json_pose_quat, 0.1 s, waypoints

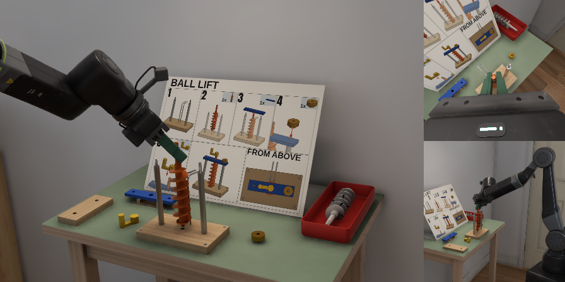R 607 17 181, 57 -26 -78, -42 -91 0, 8. Camera -67 -748 531, 68 67 -31, 69 -72 -5
{"arm": {"position": [0.607, 0.017, 0.181], "rotation": [0.071, 0.920, -0.206, 0.325], "gripper": 0.008}}

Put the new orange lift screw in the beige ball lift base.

{"arm": {"position": [0.607, 0.018, 0.174], "rotation": [0.072, 0.920, -0.206, 0.325], "gripper": 0.000}}
